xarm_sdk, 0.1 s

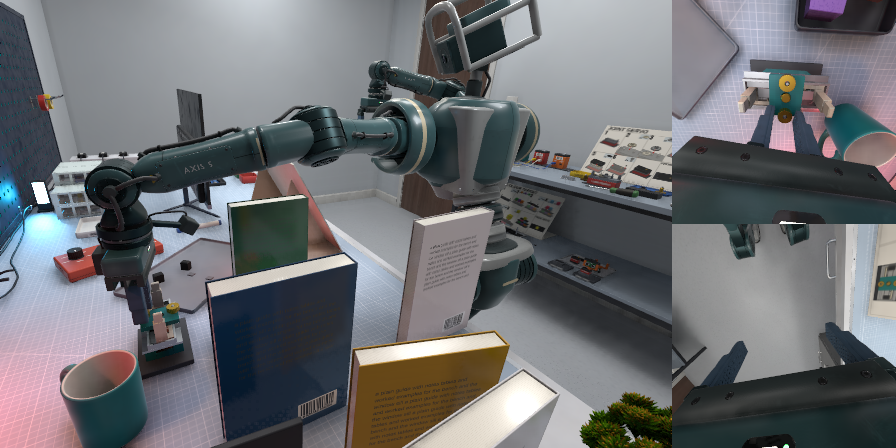R 416 15 289, 0 0 -100, 0 100 0, 110. L -57 800 89, 0 0 -100, -98 19 0, 27. Base. Camera -589 766 432, 79 -48 -38, -50 -86 5
right.set_servo_cartesian([416.3, 15.4, 289.0, -180.0, 0.0, -180.0])
right.set_gripper_position(850)
left.set_servo_cartesian([-57.1, 800.4, 88.8, 179.9, 0.1, -100.7])
left.set_gripper_position(207)
base.move(0.0, 0.0, 0.0)

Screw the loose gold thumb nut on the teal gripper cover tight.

right.set_servo_cartesian([416.4, 15.3, 289.1, -180.0, 0.0, -180.0])
left.set_servo_cartesian([-57.1, 800.4, 88.8, 179.9, 0.1, -74.7])
base.move(-0.1, -0.1, 0.0)
